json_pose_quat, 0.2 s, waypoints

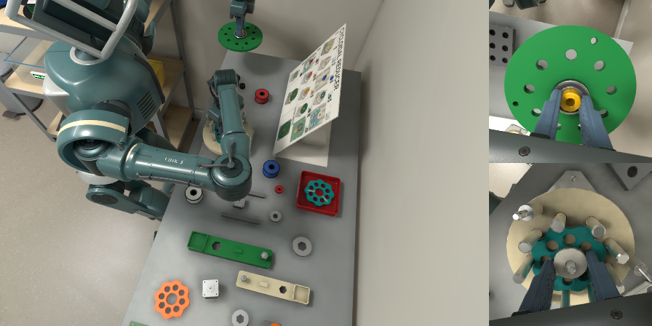R 347 -22 93, 0 0 -100, 73 68 0, 39. L 416 332 205, 0 0 -100, 33 94 -1, 23. Base. Camera 330 -622 883, 7 50 -86, 100 -8 3
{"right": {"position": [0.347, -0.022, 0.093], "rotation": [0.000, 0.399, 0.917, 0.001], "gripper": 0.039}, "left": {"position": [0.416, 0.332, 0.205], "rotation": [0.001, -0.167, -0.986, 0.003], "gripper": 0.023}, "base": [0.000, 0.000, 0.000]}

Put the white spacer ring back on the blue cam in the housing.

{"right": {"position": [0.347, -0.023, 0.089], "rotation": [0.000, 0.399, 0.917, 0.002], "gripper": 0.034}, "left": {"position": [0.416, 0.332, 0.206], "gripper": 0.014}}
